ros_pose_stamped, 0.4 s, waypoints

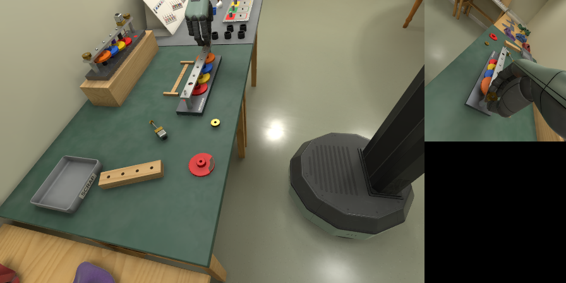R 688 -108 918, 0 0 -100, 11 99 0, 20, tips 19 36 149, 31 75 150, 8 74 150, -13 49 79. Base. Camera 448 664 1310, 24 -58 -78, -97 -20 -15
pose: {position: {x: 0.6877, y: -0.1075, z: 0.9178}, orientation: {x: 0.053, y: 0.999, z: 0.000, w: 0.001}}
gripper: {position: 0.0196}
thumb: {thumb_x: 0.0189, thumb_y: 0.0358, thumb_z: 0.1488}
index: {index_x: 0.0308, index_y: 0.0751, index_z: 0.1499}
middle: {middle_x: 0.0081, middle_y: 0.0739, middle_z: 0.1498}
ring: {ring_x: -0.0133, ring_y: 0.0489, ring_z: 0.0785}
base: {forward: 0.0000, left: 0.0000, turn_left: 0.000}

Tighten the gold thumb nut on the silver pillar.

pose: {position: {x: 0.6872, y: -0.1074, z: 0.9174}, orientation: {x: 0.336, y: 0.942, z: 0.002, w: 0.002}}
gripper: {position: 0.0039}
thumb: {thumb_x: 0.0209, thumb_y: 0.0493, thumb_z: 0.1456}
index: {index_x: 0.0299, index_y: 0.0691, index_z: 0.1486}
middle: {middle_x: 0.0081, middle_y: 0.0669, middle_z: 0.1478}
ring: {ring_x: -0.0133, ring_y: 0.0490, ring_z: 0.0733}
base: {forward: 0.0001, left: 0.0000, turn_left: 0.000}
